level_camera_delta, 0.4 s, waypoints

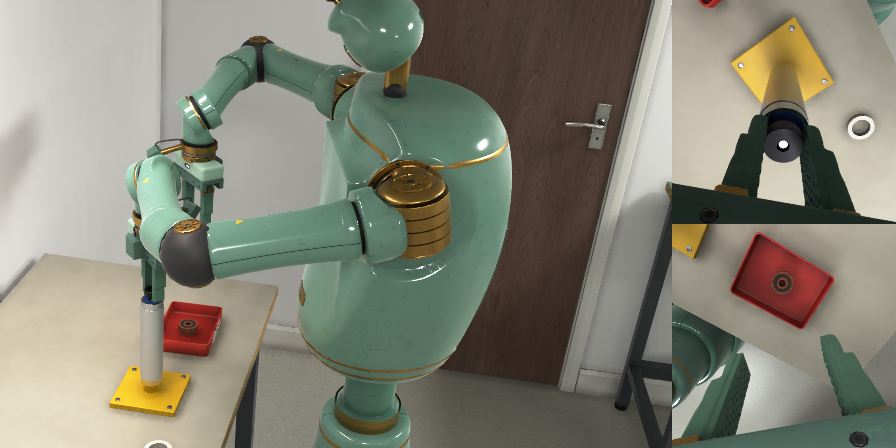R -198 784 1615, 0 100 0, -61 0 79, 54. L -243 835 1402, 1 100 0, 59 0 -81, 25. Base. Camera 1056, 4 43 90, 100 -9 0

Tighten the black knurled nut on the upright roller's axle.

R499501500500500500500 L497500499500611501475 B500500500
